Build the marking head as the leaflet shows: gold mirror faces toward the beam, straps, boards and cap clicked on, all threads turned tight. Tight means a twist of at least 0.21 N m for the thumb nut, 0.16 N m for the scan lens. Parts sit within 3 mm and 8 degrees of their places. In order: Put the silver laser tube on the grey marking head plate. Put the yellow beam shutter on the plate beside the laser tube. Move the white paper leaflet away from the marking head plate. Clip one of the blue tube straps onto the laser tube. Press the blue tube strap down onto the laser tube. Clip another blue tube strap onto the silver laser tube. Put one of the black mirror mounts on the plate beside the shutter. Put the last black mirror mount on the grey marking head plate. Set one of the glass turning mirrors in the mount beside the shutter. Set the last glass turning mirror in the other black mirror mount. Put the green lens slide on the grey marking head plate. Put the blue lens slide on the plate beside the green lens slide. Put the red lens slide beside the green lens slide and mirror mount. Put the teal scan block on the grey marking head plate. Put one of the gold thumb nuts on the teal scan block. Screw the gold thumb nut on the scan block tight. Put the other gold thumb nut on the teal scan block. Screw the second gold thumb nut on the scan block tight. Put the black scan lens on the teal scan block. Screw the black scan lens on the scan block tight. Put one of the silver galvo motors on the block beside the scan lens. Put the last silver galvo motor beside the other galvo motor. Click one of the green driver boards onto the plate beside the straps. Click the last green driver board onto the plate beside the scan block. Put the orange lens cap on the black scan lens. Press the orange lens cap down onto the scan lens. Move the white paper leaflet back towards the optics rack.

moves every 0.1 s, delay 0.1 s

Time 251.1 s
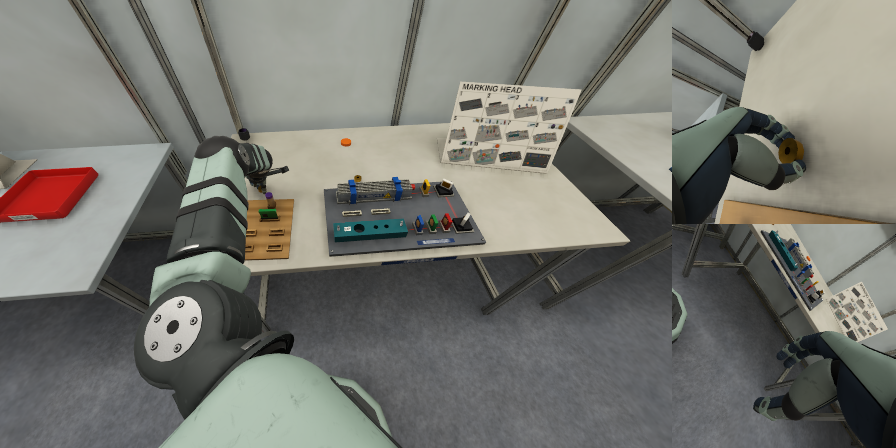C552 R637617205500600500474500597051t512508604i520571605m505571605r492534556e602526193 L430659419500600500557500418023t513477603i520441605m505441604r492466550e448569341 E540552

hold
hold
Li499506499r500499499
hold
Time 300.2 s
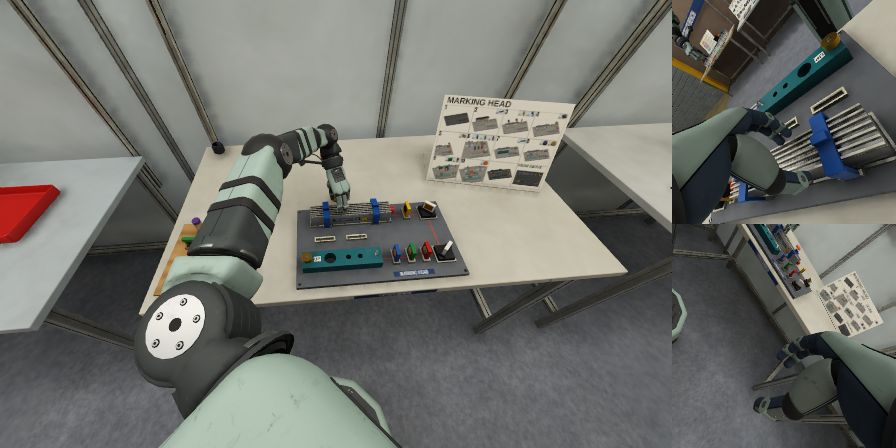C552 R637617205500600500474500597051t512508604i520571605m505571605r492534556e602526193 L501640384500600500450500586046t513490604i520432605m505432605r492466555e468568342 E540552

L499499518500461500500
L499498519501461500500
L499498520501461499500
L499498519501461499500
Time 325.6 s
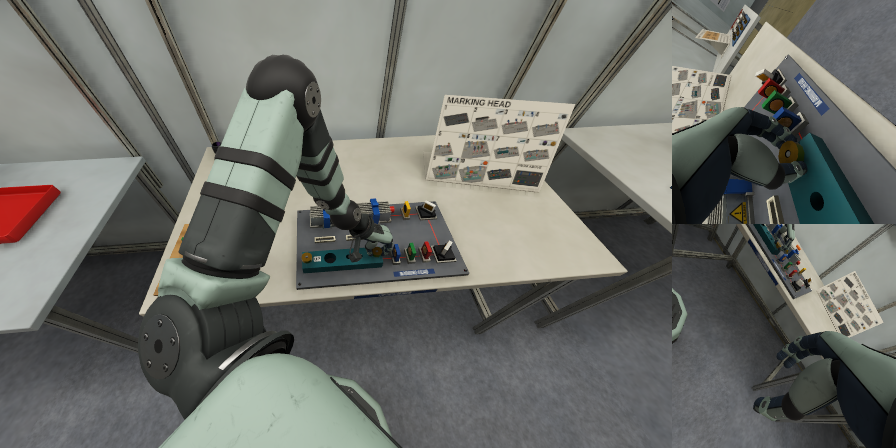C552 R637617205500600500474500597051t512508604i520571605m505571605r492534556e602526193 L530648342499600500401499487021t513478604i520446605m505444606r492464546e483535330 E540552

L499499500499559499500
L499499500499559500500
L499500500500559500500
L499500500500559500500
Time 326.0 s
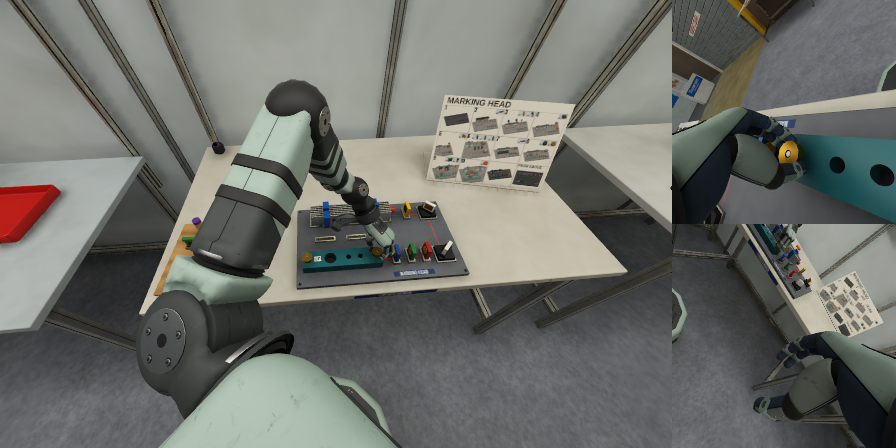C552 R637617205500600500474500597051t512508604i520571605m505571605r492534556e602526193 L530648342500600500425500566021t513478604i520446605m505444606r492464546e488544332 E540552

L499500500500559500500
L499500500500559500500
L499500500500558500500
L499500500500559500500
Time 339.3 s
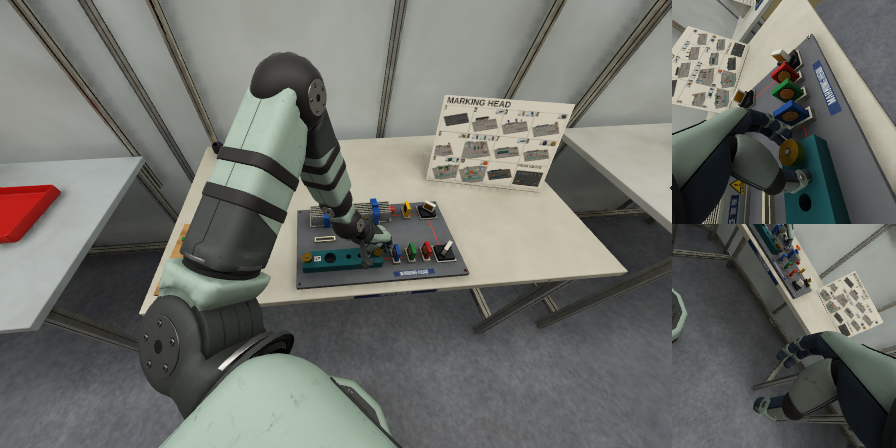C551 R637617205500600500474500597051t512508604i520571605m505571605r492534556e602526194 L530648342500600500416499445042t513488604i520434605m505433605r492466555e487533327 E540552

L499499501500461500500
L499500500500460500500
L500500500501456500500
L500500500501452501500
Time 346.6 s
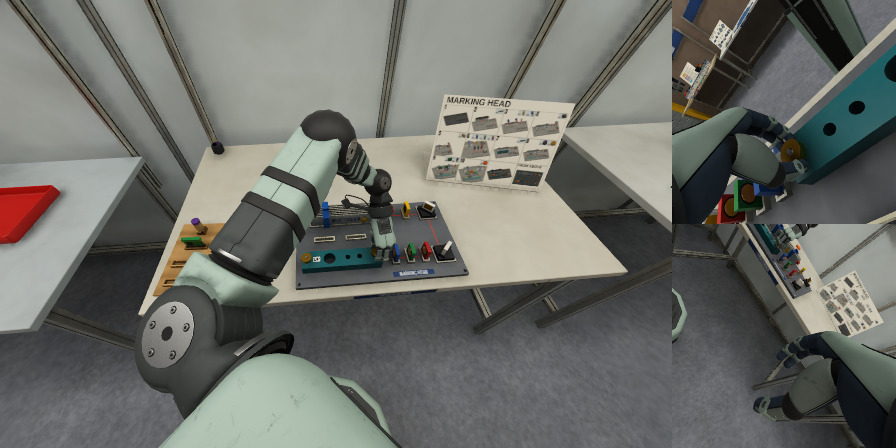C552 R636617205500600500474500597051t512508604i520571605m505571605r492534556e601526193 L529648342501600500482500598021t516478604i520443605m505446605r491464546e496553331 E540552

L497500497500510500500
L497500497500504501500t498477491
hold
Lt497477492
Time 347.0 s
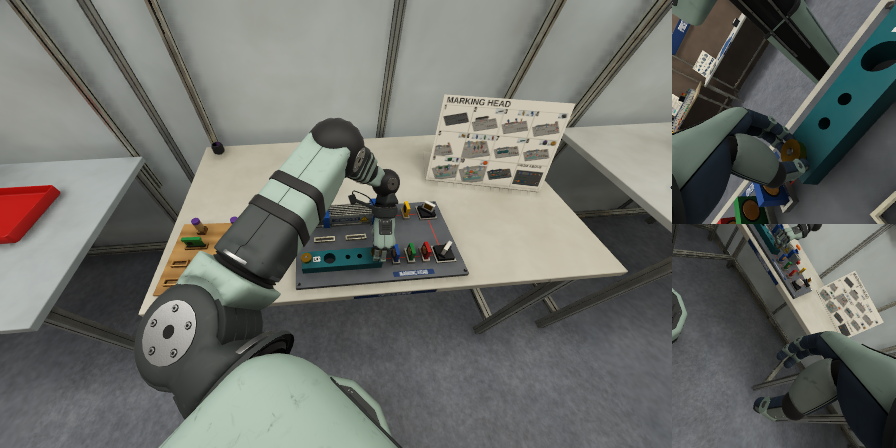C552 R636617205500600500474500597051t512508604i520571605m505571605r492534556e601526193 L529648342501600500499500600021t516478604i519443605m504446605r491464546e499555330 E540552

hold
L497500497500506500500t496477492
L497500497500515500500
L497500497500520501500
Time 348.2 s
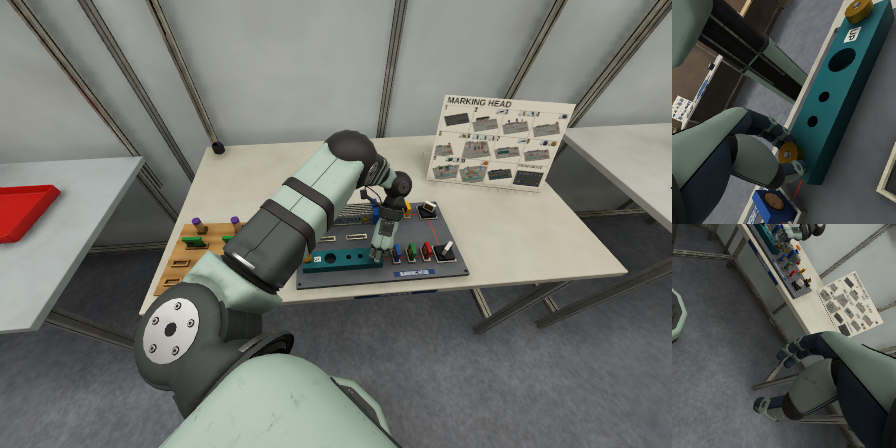C552 R637617205500600500474500597051t512508604i520571605m505571605r492534556e602526193 L529648342500600500531500595020t514478604i519446605m505444605r491464546e505558328 E540552

L500499497500520500500
L501500497501521500500t494477492i500507498
L501500496501515500500
L501500496500507500500t491478492
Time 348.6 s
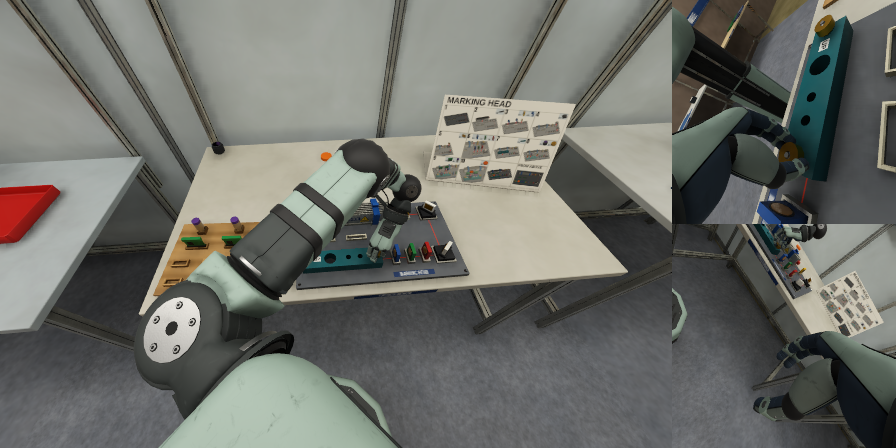C552 R637617205500600500474500597051t512508604i520571605m505571605r492534556e601526193 L529648342500600500555500583020t517477604i519445605m505445605r491464546e509560325 E540552

L500500497t489478491
hold
Lt493480493m500507498
Lt495491498i500503499m501503499
Lt500501500i500499500m501500500
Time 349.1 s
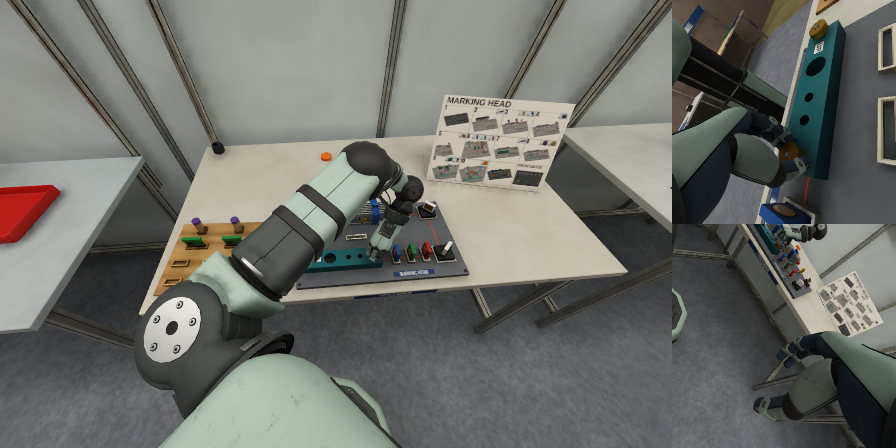C552 R637617205500600500474500597051t512508604i520571605m505571605r492534556e602526193 L529648342500600499557501582019t518477604i520445605m504445605r491464546e510560324 E540552

Lm500499500
Lt498500500i500499500
Lt498500500i500499500m500499500
Lt498501500i500498500m500498500
Lt496505500i500494500m500494500r500501501
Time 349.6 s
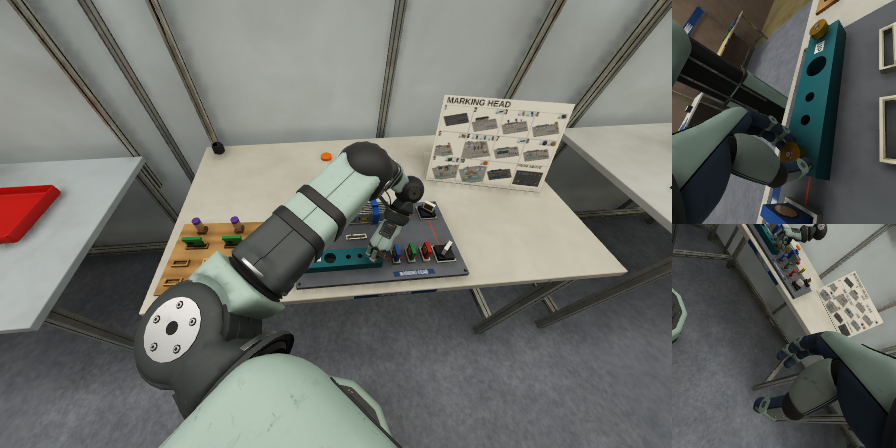C552 R637617205500600500474500597051t512508604i520571605m505571605r492534556e602526193 L529648342500600499558501582024t520480604i520444605m505444605r491464546e510560324 E540552

L500500499t493509500i500491500m500491500r500502505
L499495499t492511499i500491500m500491500r501502505
L498489500t495507500m500494500r501502505
L497479500t499502500i500497500r500501504
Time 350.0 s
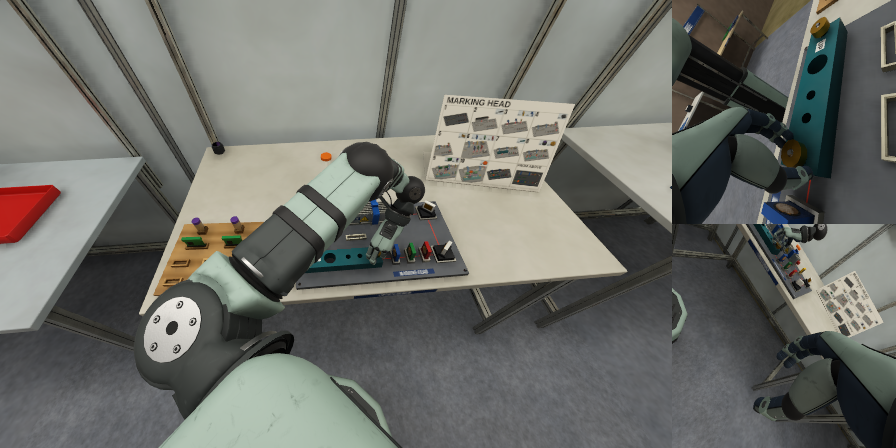C552 R636617205500600500474500597051t512508604i520571605m505571605r492534556e601526194 L529648342500600499558501582040t514488604i520435605m505435605r491466550e510560324 E540552

L497470499r500500504
L498471499
L498478499t500499500
L498488500
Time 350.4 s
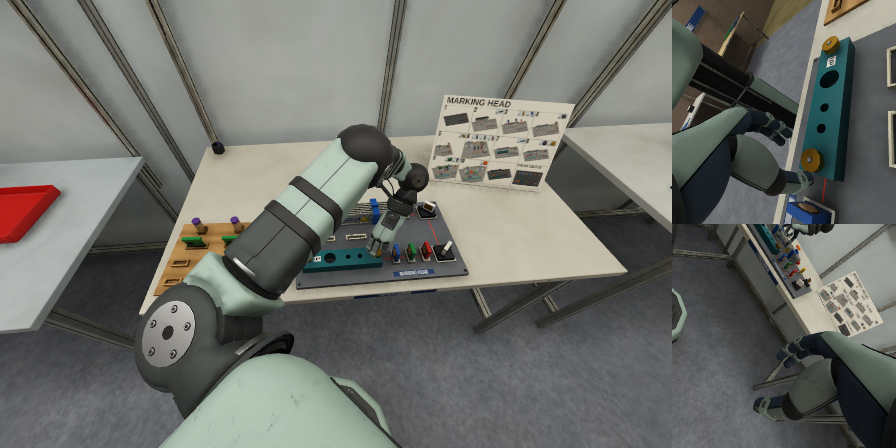C552 R636617205500600500474500597051t512508604i520571605m505571605r492534556e601526194 L529637342500600500558500582045t513490604i520432605m505432605r492466555e509552323 E540552

L498495500
hold
hold
hold
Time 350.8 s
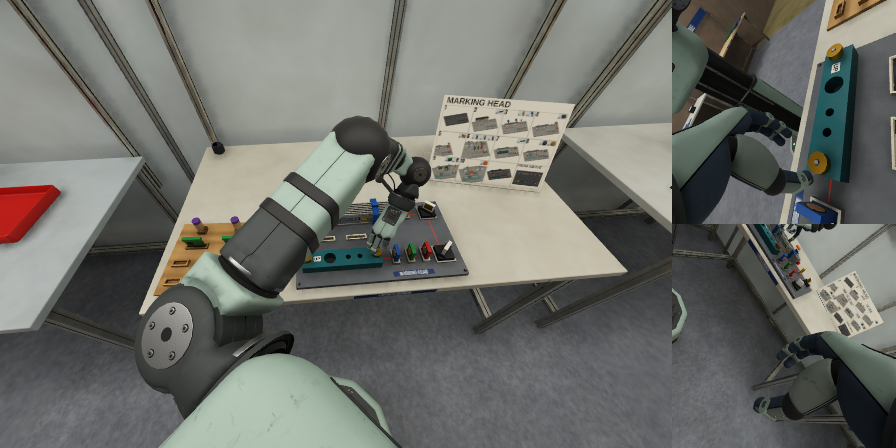C552 R637617205500600500474500597051t512508604i520571605m505571605r492534556e601526194 L529634342500600500558501582045t513490604i520432605m505432605r492466555e507550323 E540552

B502504503
B507512509
B513524516
L496502504500500499500 B519535524
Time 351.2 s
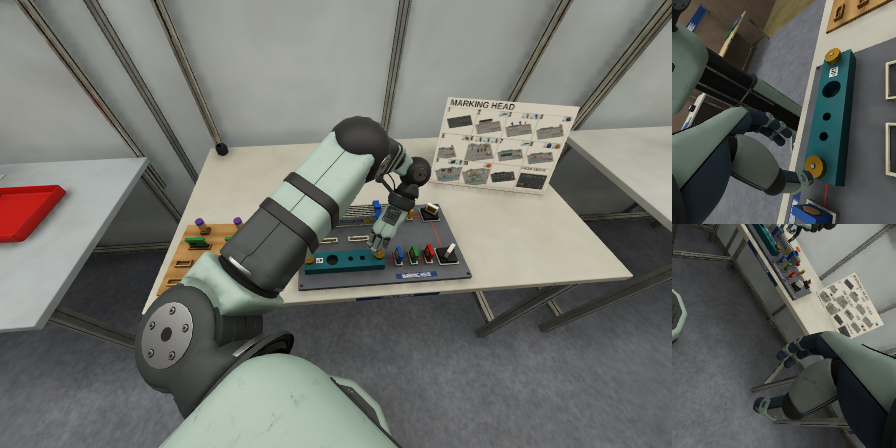C551 R636618206500600501474499597051t512508604i520571605m505571605r492534556e601526194 L529634343499600500558500582045t513490604i520432605m505432605r492466555e508550324 E540552

B524544530
L497501503 B527551535
B529555538
B530557539
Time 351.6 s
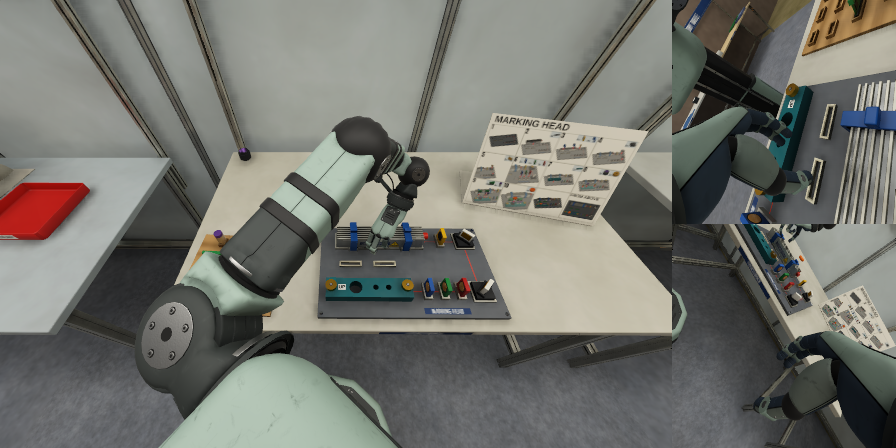C552 R636617206500600500474500597051t512508604i520571605m505571605r492534556e601526190 L528635343500600500558500582045t513490604i520432605m505432605r492466555e510550320 E540552

B529556539
B527553537
B525547533
B521539527
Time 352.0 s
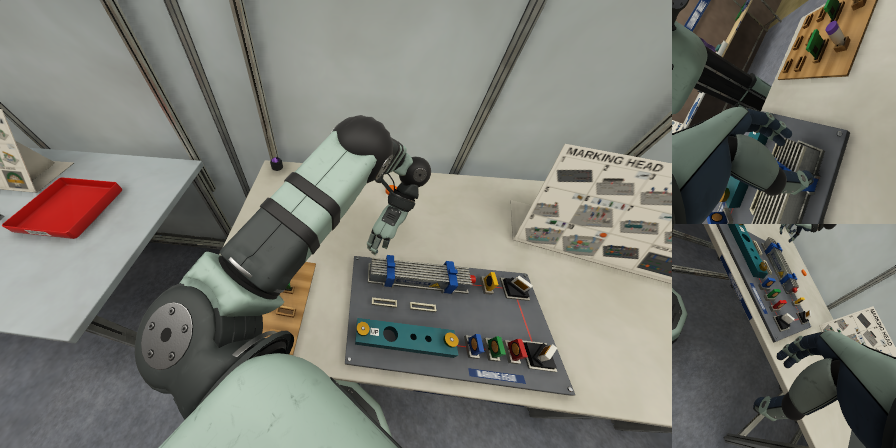C552 R636617205500600500474500597051t512508604i520571605m505571605r492534556e602526189 L529634342500600500558500582045t513490604i520432605m505432605r492466555e510550319 E540552

B516530520
B510519513
hold
hold
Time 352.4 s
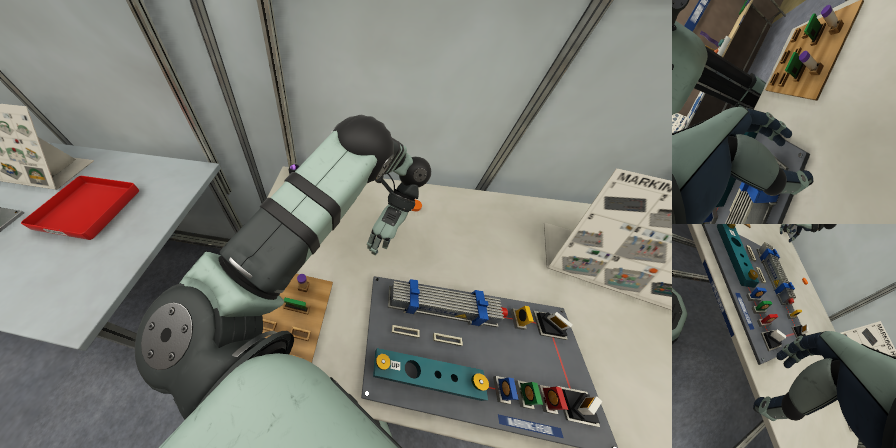C552 R637616204500600500474500597051t512508604i520571605m505571605r492534556e602526191 L529634341500600500558500582045t513490604i520432605m505432605r492466555e509549320 E540552

hold
hold
hold
hold
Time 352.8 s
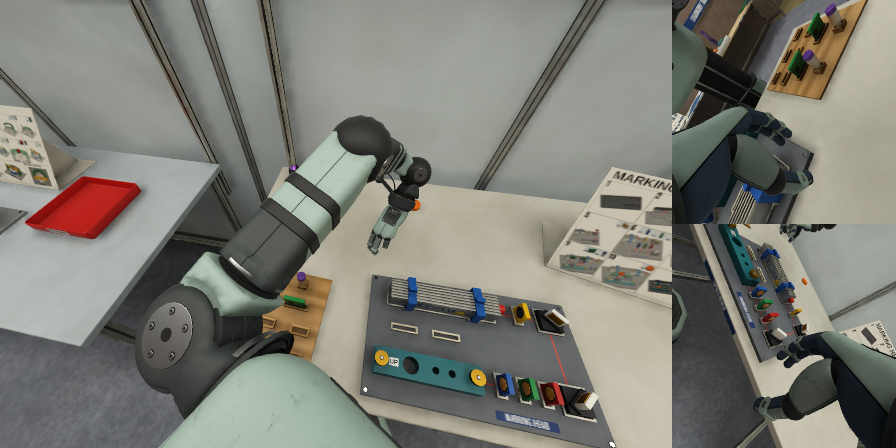C551 R636617206500600500474500597051t512508604i520571605m505571605r492534556e601526194 L529634343500600500558500582045t513490604i520432605m505432605r492466555e508550324 E540552

hold
hold
hold
hold
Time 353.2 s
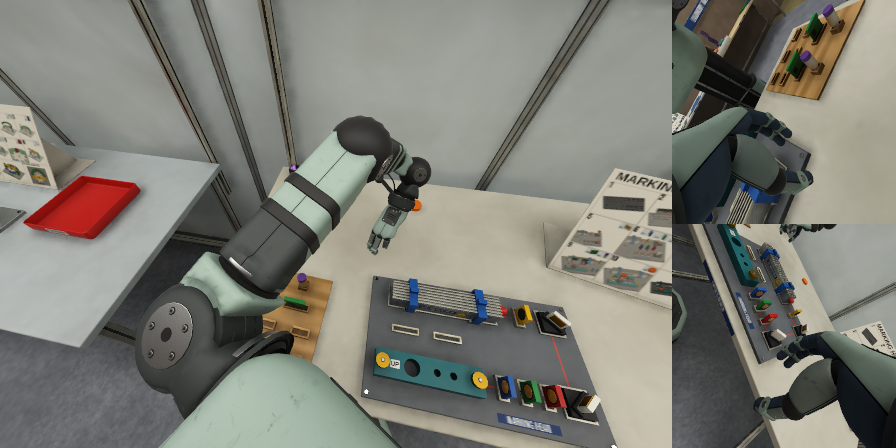C552 R637617205500600500474500597051t512508604i520571605m505571605r492534556e602526193 L529634342500600500558500582045t513490604i520432605m505432605r492466555e508550323 E540552

L497500501500499500500
L492500509499493499500t500503500i500496500m500496500
L486499517498485497500t500507500i500493500m500493500
L479499528498475494500t500508500i500492500m500492500
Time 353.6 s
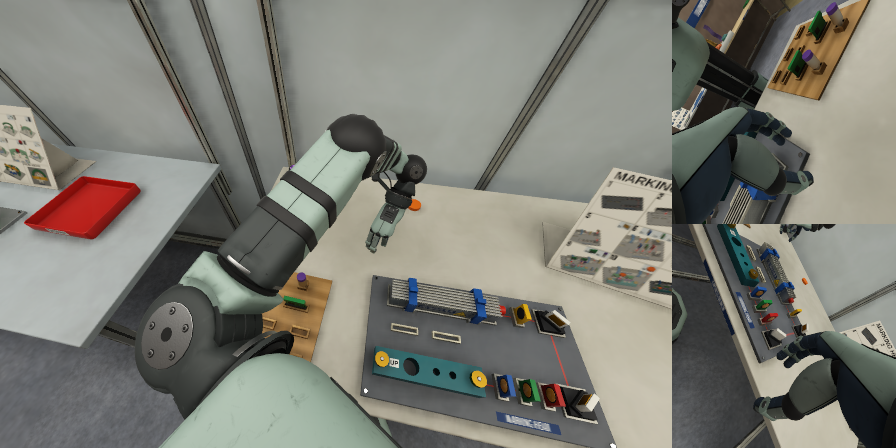C551 R636617205500600500474500597051t512508604i520571605m505571605r492534556e601526194 L527634345501600499552500586048t513491604i520430605m505430605r492466555e506550325 E540552

L473499537498468493500
L469499542498464493500
L468500543499462492500
L468502543500462492500
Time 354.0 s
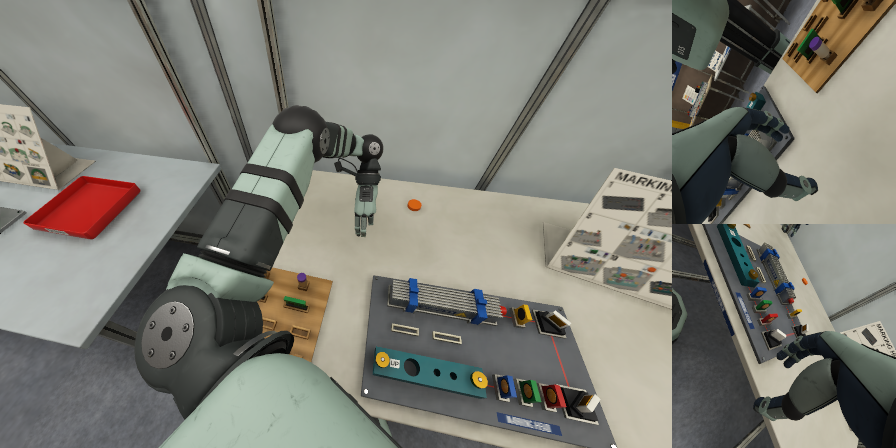C552 R637617205500600500474500597051t512508604i520571605m505571605r492534556e602526193 L517634360511599499507500600061t513498604i520424605m505424605r492466555e486553336 E540552

L468503541501462492500
L467503539503462492500
L467501539504462493500
L467500538505462494500
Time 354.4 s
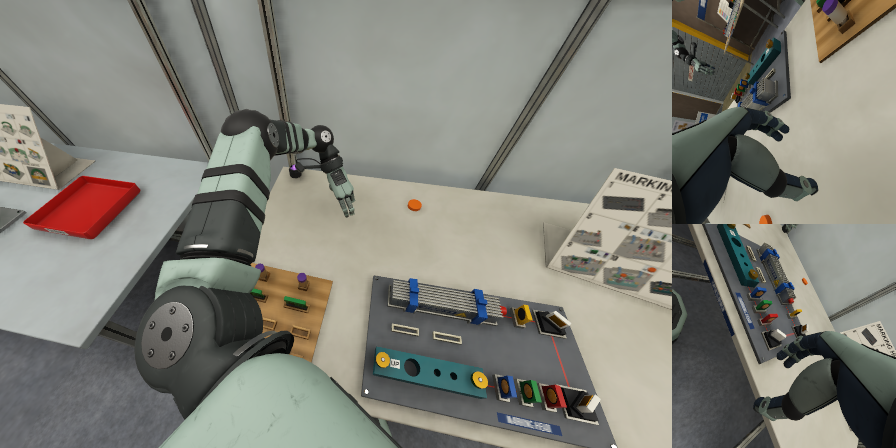C552 R637617205500600500474500597051t512508604i520571605m505571605r492534556e602526193 L504635378520597511452500588062t513498604i520424605m505424605r492466555e464557341 E540552

L468499538505462494500
L470498540506463495500
L471498542507463496500
L472499542508462497500
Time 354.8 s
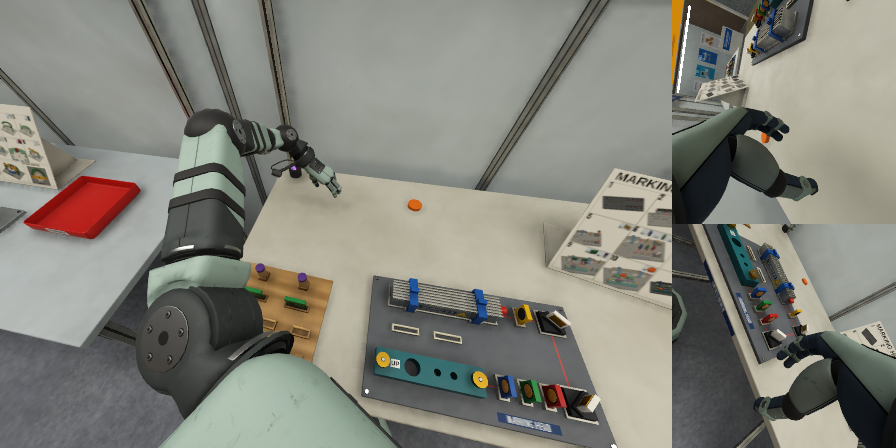C552 R637617205500600500474500597051t512508604i520571605m505571605r492534556e602526193 L491635396517594528413500549062t513498604i520424605m505424605r492466555e451556340 E540552

L473500541508462498500
L472500541508462499500
L472501541508462500500
L474501540508463501500e502501501
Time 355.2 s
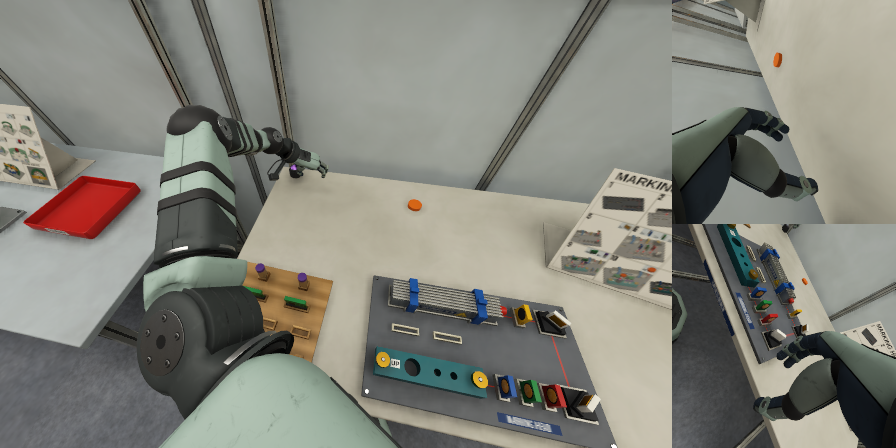C552 R637617205500600500474500597051t512508604i520571605m505571605r492534556e602526193 L478635415499590543400501495062t513498604i520424605m505424605r492466555e446554338 E540552

L477501538507465502500
L477502537506467503500
L479503536506469504500
L481510534505471504500
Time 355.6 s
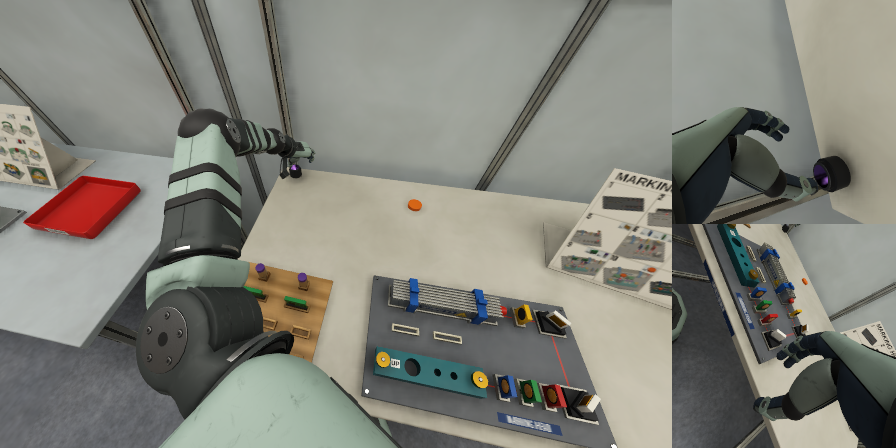C552 R637617205500600500474500597051t512508604i520571605m505571605r492534556e602526193 L467636431473586544415501447062t513498604i520424605m505424605r492466555e449556340 E540552

L485516530505474504500
L492520518503483503500
L499519505
L501511499
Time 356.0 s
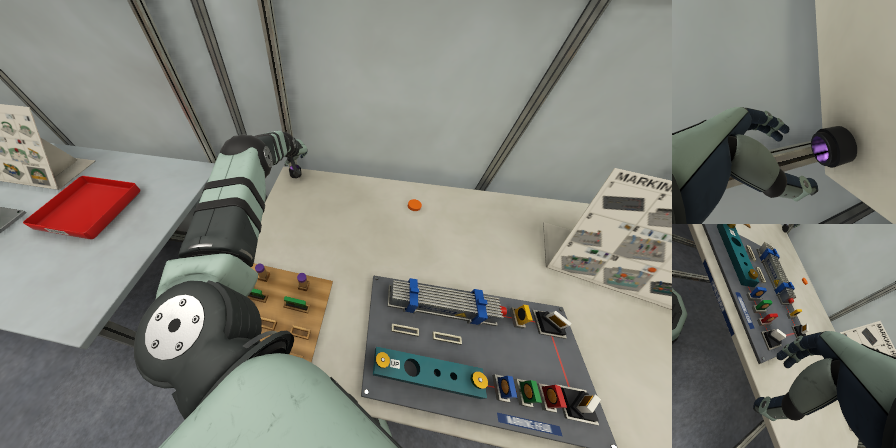C552 R637617205500600500474500597051t512508604i520571605m505571605r492534556e602526193 L460643441457582537435500424062t513498604i520424605m505424605r492466555e458569342 E540552

L500503498501500500500
hold
L501500498
L501502498
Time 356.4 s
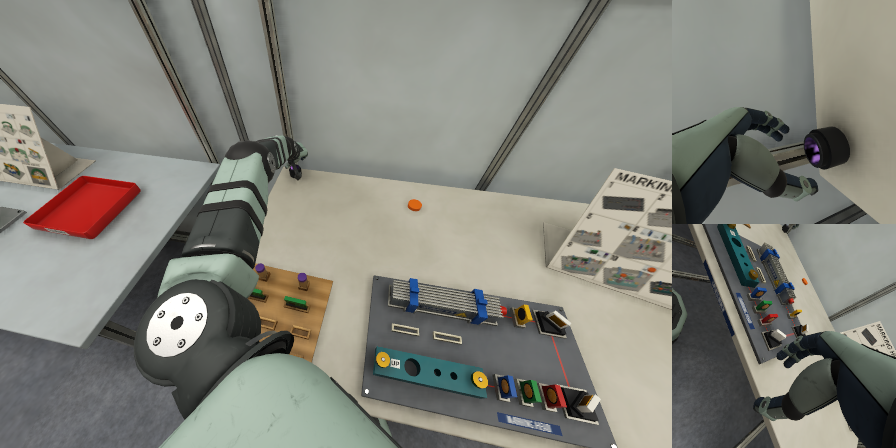C552 R637617205500600500474500597051t512508604i520571605m505571605r492534556e602526193 L461645442457582537436501423062t513498604i520424605m505424605r492466555e460572343 E540552

L501511498
L501521498
L501525498
L500523499
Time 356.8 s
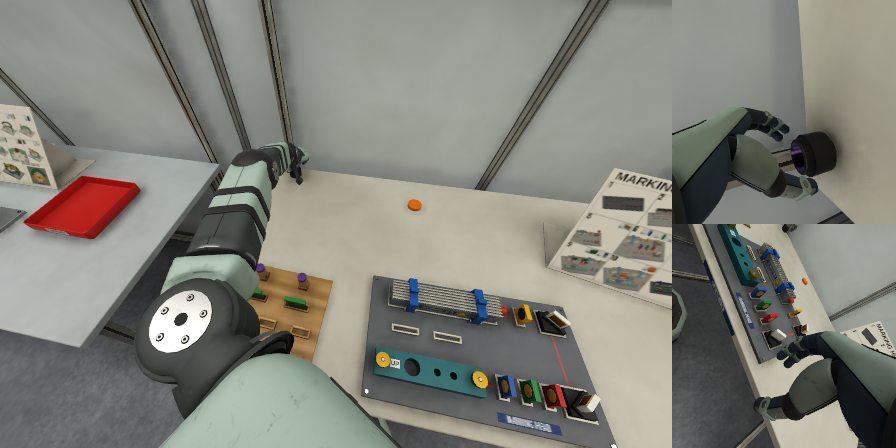C552 R637617205500600500474500597051t512508604i520571605m505571605r492534556e602526193 L461651441457582537436501424062t513498604i520424605m505424605r492466555e460577343 E540552

L500514499500500500500
hold
hold
hold
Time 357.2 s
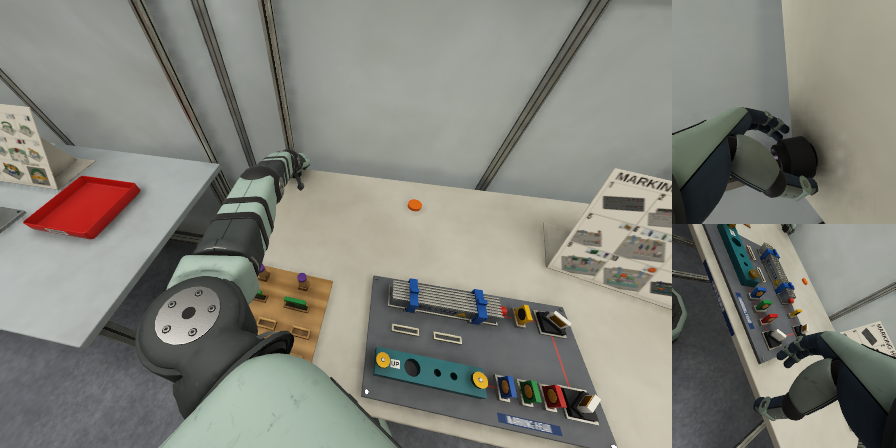C552 R637617205500600500474500597051t512508604i520571605m505571605r492534556e602526193 L462656441457582537436500424062t513498604i520424605m505424605r492466555e462585342 E540552

hold
hold
L499498498
hold
L500498498
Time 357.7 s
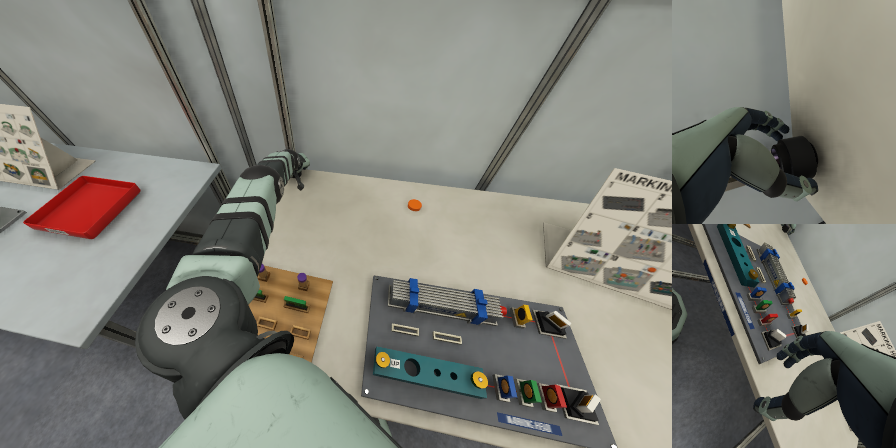C552 R637617205500600500474500597051t512508604i520571605m505571605r492534556e602526193 L461656441457582537436501424062t513498604i520424605m505424605r492466555e462585342 E540552

hold
L500499498
Lt500497500i500503500m500502500
Lt500494500i500506500m500505500
Lt500494500i500506500
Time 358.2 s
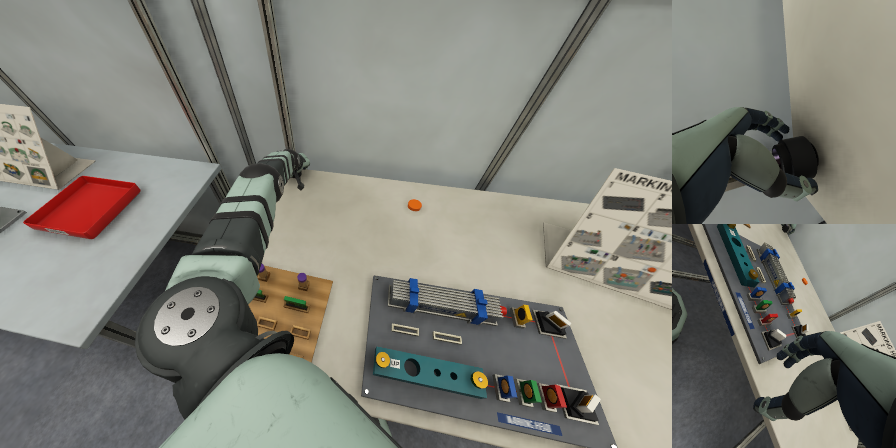C552 R637617205500600500474500597051t512508604i520571605m505571605r492534556e602526193 L462656441456582537436501424061t513497604i520424605m505424605r492466555e462584342 E540552

Lt500494500i500506500m500505500
Lt499500500i500506500m500505500
Lt500501500i500505500m500505500
Li500505500m500505500
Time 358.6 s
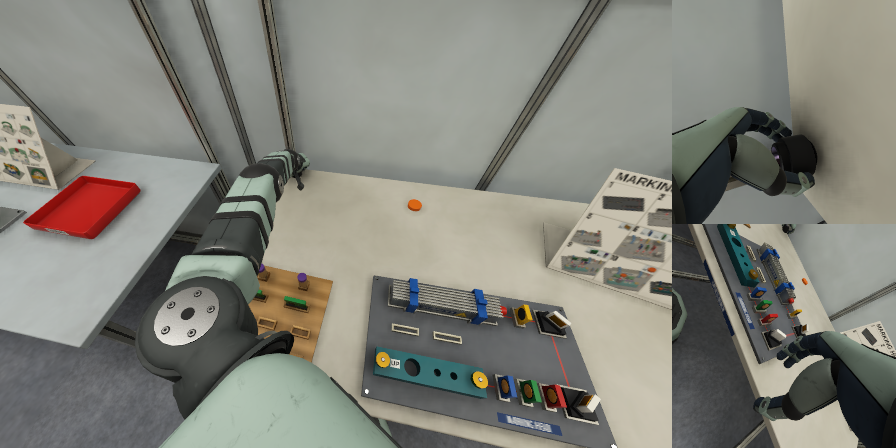C552 R637617205500600500474500597051t512508604i520571605m505571605r492534556e602526193 L461656441456582537436501424048t513492604i520432605m505430605r492466555e462584342 E540552

Li500505500m500505500
Lm500505500
Li500499500m501505500
Lt500491500i500502500m500503499
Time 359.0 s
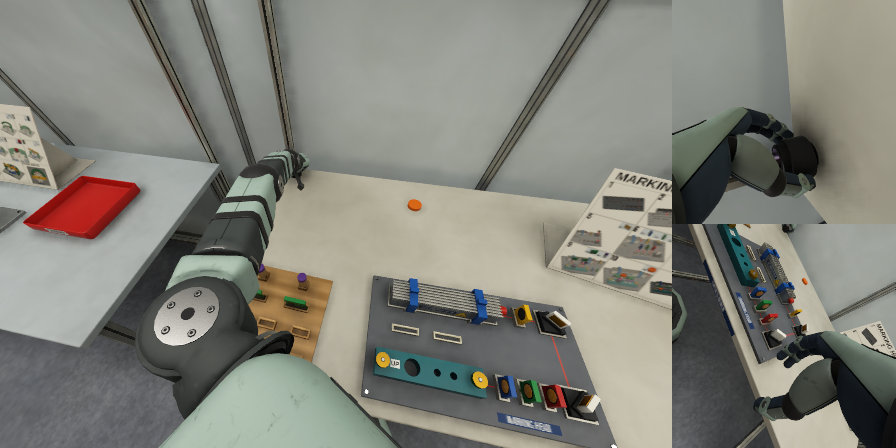C552 R637617205500600500474500597051t512508604i520571605m505571605r492534556e602526193 L462656441457582537436501424045t513494604i520437605m505436606r492466555e462584342 E540552

Lt501476497i499509498m500508497r500500498
Lt503464492i498516497m499514495
Lt503464491i498516496m500516494r500500497
Lt503463489i498519495m500519493
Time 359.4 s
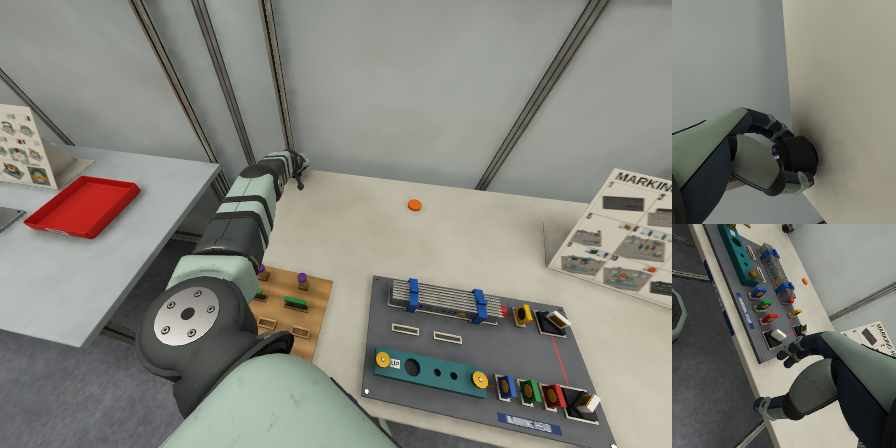C552 R637617205500600500474500597051t512508604i520571605m505571605r492534556e602526193 L462656441456582537436500424041t513491604i520438605m505436605r492466554e462584342 E540552

Lr500500498
Lr500500498
L499499498r500500498
L498499498
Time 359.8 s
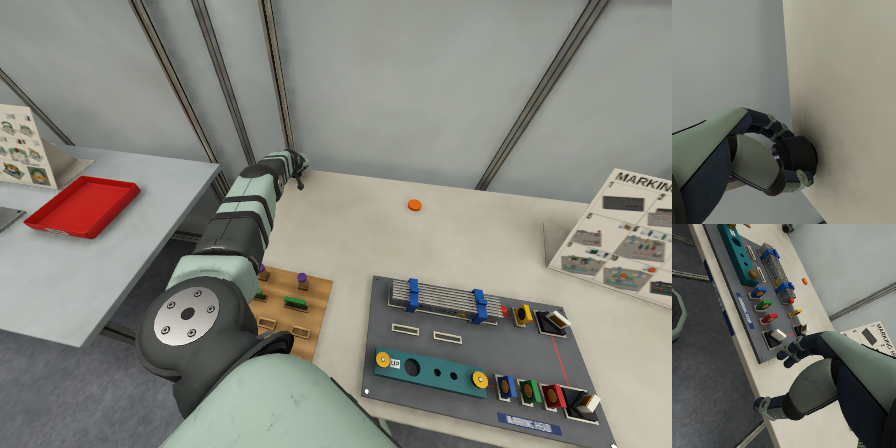C552 R637617205500600500474500597051t512508604i520571605m505571605r492534556e602526193 L462656441457582537436500424040t513490605i520438605m505436605r492466551e462584342 E540552

Lr500500498
L499498498
L499492498
L499484499r500499498
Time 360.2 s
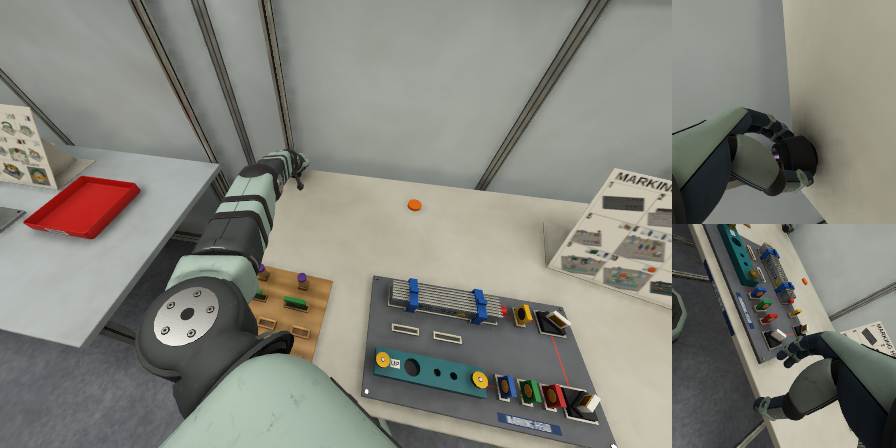C552 R637617205500600500474500597051t512508604i520571605m505571605r492534556e602526193 L461656441457582537436500424040t513490605i520438605m505436605r492466549e461584342 E540552

L500478499
L500478499
L500485499
Lr500499499
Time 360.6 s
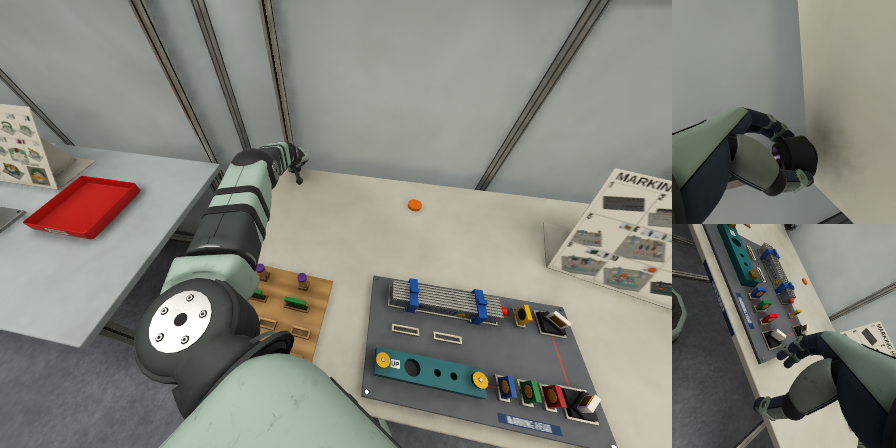C552 R637617205500600500474500597051t512508604i520571605m505571605r492534556e602526193 L461649441457582537435501424040t513490605i520438605m506436605r492465547e461575343 E540552

hold
hold
L500498498
hold
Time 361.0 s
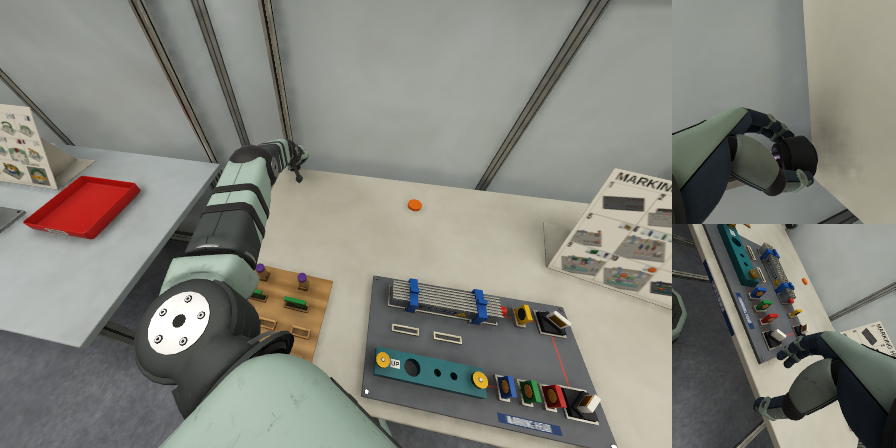C552 R637617205500600500474500597051t512508604i520571605m505571605r492534556e602526193 L461648441457582537436500424040t513490605i520438605m506436605r492464546e460574343 E540552

B495496500
B486488500
B475479500
B466471500
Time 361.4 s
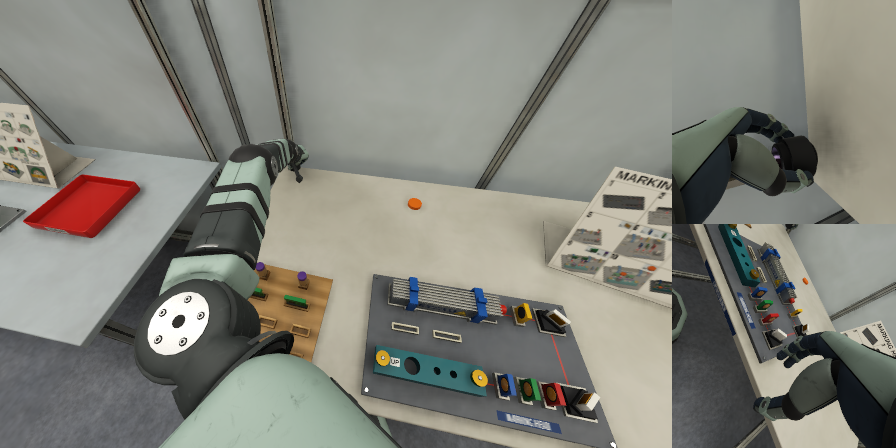C552 R637616204500600499474501597051t512508604i520571605m505571605r492534556e602526191 L461649440457582537436500424040t513490605i520438605m506436605r492464546e460574340 E540552

B459465499
B454461499
B452459499
B452459500
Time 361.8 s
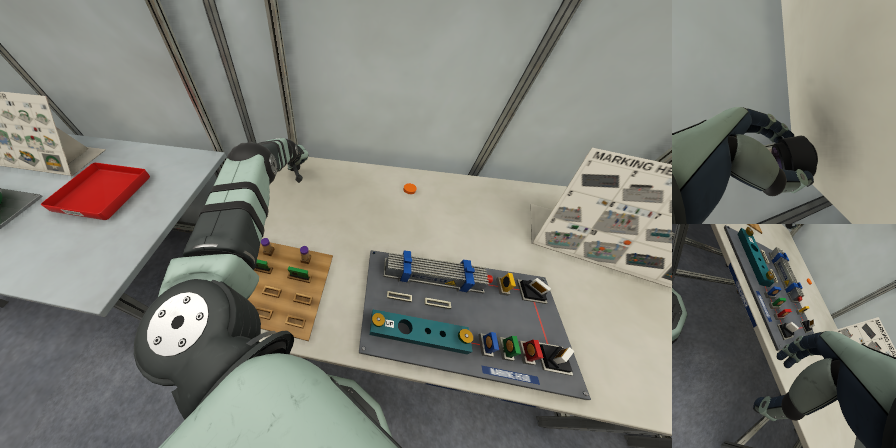C552 R637617205500600500474500597051t512508604i520571605m505571605r492534556e602526193 L461647441457582537436501424040t513490605i520438605m506436605r492464546e460573343 E540552

B454461499
B458464499
B465470499
B473477500
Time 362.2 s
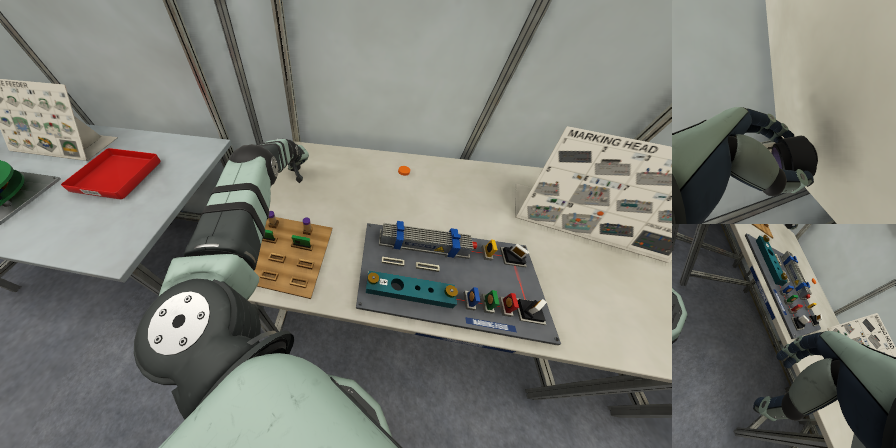C551 R637617205500600500474500597051t512508604i520571605m505571605r492534556e602526194 L461647442457582537436501424040t513490605i520438605m506436605r492464546e461574343 E540552

B483485500
B493493500
hold
hold
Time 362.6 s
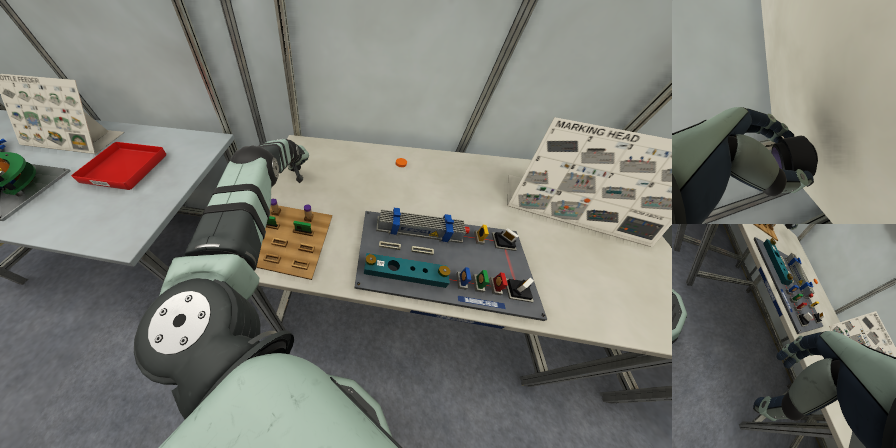C551 R637617206500600500474500597051t512508604i520571605m505571605r492534556e602527195 L462647442456582537436501424040t513490605i520438605m506436605r492464546e461575345 E540552

hold
L498496497500500500500
hold
hold
